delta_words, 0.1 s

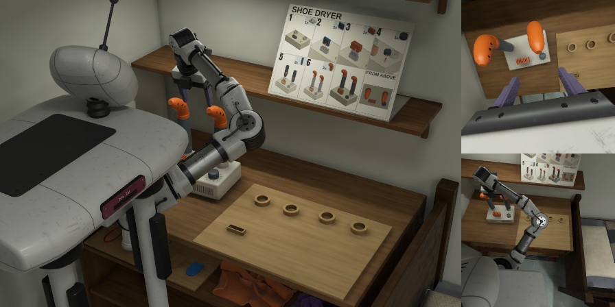R -134 868 1819, 13 97 22, 88 -1 -47, 79. Base. Camera 2064, -2 51 86, 100 3 0

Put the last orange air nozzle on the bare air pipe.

done
